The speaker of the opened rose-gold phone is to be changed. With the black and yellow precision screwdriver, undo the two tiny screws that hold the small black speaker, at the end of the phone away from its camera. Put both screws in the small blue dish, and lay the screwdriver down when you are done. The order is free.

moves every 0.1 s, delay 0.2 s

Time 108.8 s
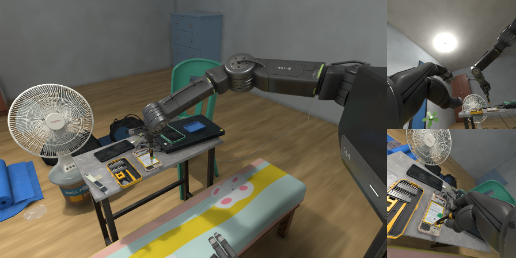C530 R459622434499600505464495593006t513530604i520548605m506549605r492536546l481535542e536552430 L515620332456518588543590502041t512487605i520434606m505434605r492466555l482467550e590611243

Rt501517494i498491497m499491496
Rt502518493
Ri498490496
Rm500490495
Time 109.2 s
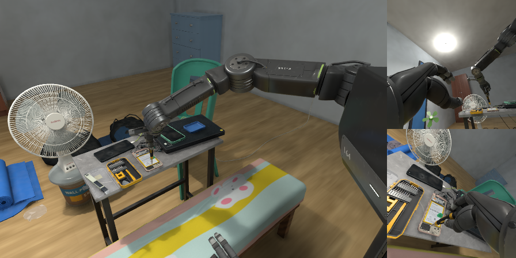C530 R459622434499600505464495593006t512530604i520548605m505549605r492536546l481535542e536552430 L515620332456518588543590502041t512487605i520434606m505434605r492466555l482467550e590611243

hold
hold
hold
hold
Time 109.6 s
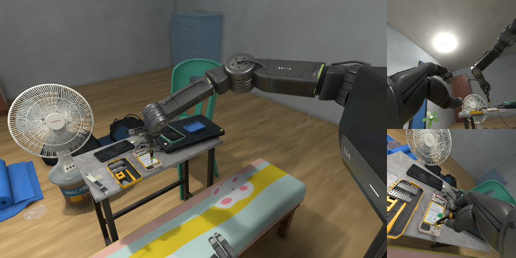C530 R459622434499600505464495593005t512530604i519548605m505549605r492536546l481535542e536552430 L515620332456518588543590502041t512487605i520434606m505434605r492466555l482467550e590611243

hold
R501498500
R501496500
R500495501
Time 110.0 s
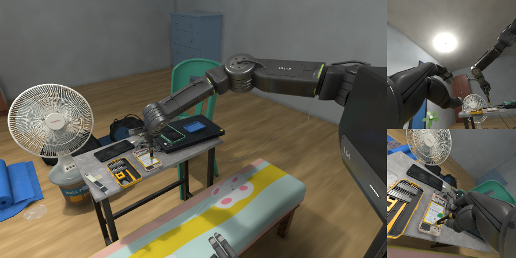C530 R459622434499600505464495593005t512530604i519548605m505549605r492536546l481535542e536552430 L515620332456518588543590502041t512487605i520434606m505434605r492466555l482467550e590611243

Rt502512496i499494498m500493497
hold
hold
hold
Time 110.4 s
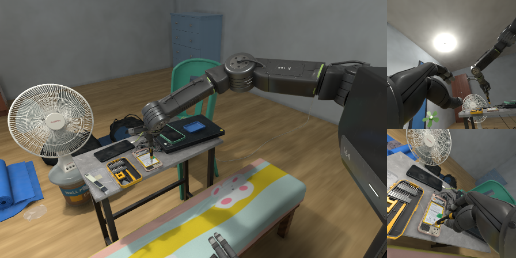C530 R458622434500600505464495593006t512530604i519548605m505549605r492536546l481535542e536552430 L515621332456518588543590502041t512487605i520434606m505434605r492466555l482467550e590611243

hold
hold
hold
R500500499
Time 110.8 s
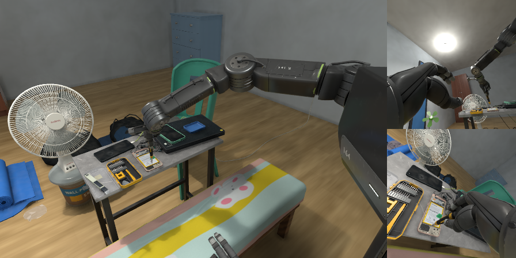C530 R458621434499600505464495593006t513530604i520548605m505549605r492536546l481535542e536552430 L515620332456518588543590502041t512487605i520434606m505434605r492466555l482467550e590611243

R500502499
R500503499
hold
R500502500
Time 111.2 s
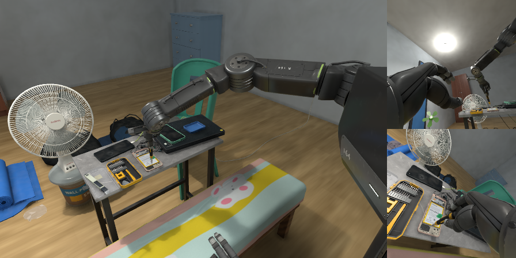C530 R458622434499600505464495593006t513530604i520548605m505549605r492536546l481535542e536552430 L515620332456518588543590502041t512487605i520434606m505434605r492466555l482467550e590611243

R501502500
hold
R501502500t501515495i498492497
Rt501517494i498491497m500492496
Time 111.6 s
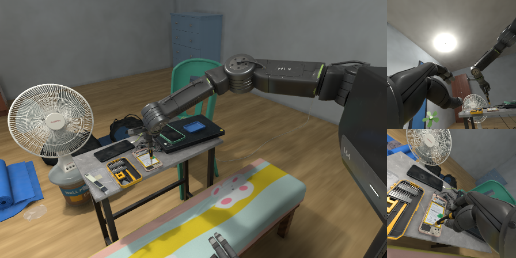C530 R458622434499600505464495593006t513530604i520548605m505549605r492536546l481535542e536552430 L515620332456518588543590502041t512487605i520434606m505434605r492466555l482467550e590611243

Rt502518492i498490496m499491495
hold
Rt502518493
hold
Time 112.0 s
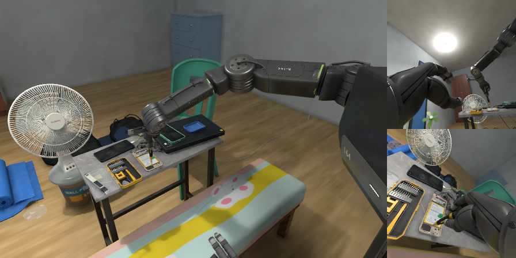C530 R458622434499600505464495593006t513530604i520548605m505549605r492536546l481535542e536553429 L515620332456518588543590502041t512487605i520434606m505434605r492466555l482467550e590611243

hold
hold
hold
R501501501500486500500
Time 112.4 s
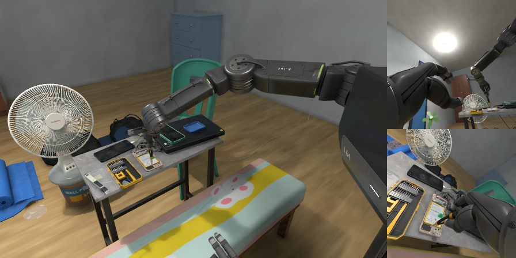C530 R458622434499600505464495593005t512530604i520548605m504549604r492536546l481535542e536553429 L515620332456518588543590502041t512487605i520434606m505434605r492466555l482467550e590611243

R502501501500472500500e513490525
R502501501500461500500
R503501501500457500500
R502501501500455500500
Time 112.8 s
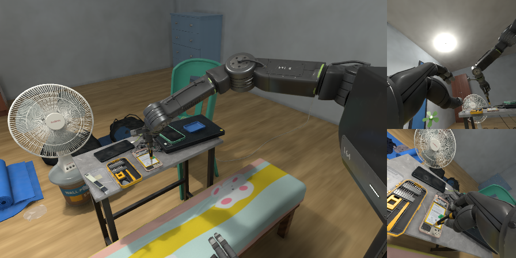C530 R458622434499600505452495588005t512530604i520548605m504549604r492536546l481535542e538551433 L515621332456518588543590502041t512487605i520434606m505434605r492466555l482467550e590611243

R502501501499455500500e523495528
R502501501499455500500
R502501501499455500500
R502501501499455500500e516509517
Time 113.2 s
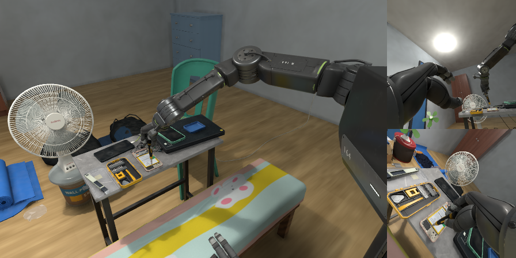C530 R458622434497600504416495554005t512531604i520548605m504549604r492536546l481535542e545549443 L515620332456518588543590502041t512487605i520434606m505434605r492466555l482467550e590611243

R501501502499455501500
R500501502500455501500
R500501503500456502500
R499501502499456501500
